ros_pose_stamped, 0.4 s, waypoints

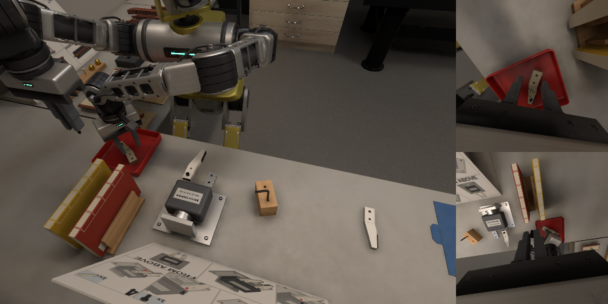R 477 -106 304, 0 0 -100, -7 -100 0, 9. L 336 -134 69, 0 0 -100, 73 -69 0, 38. Base. Camera 774 269 638, -62 -14 -77, -18 98 -4
right_pose: {position: {x: 0.4770, y: -0.1056, z: 0.3036}, orientation: {x: 0.999, y: -0.037, z: -0.002, w: 0.000}}
right_gripper: {position: 0.0087}
left_pose: {position: {x: 0.3364, y: -0.1342, z: 0.0690}, orientation: {x: 0.918, y: 0.396, z: 0.001, w: 0.001}}
left_gripper: {position: 0.0377}
base: {forward: 0.0000, left: 0.0000, turn_left: 0.000}

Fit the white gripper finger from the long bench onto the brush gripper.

right_pose: {position: {x: 0.4767, y: -0.1054, z: 0.3036}, orientation: {x: 0.999, y: -0.037, z: -0.002, w: 0.001}}
right_gripper: {position: 0.0000}
left_pose: {position: {x: 0.3502, y: -0.0003, z: 0.0994}, orientation: {x: 0.815, y: 0.579, z: -0.002, w: -0.001}}
base: {forward: 0.0001, left: 0.0001, turn_left: 0.000}
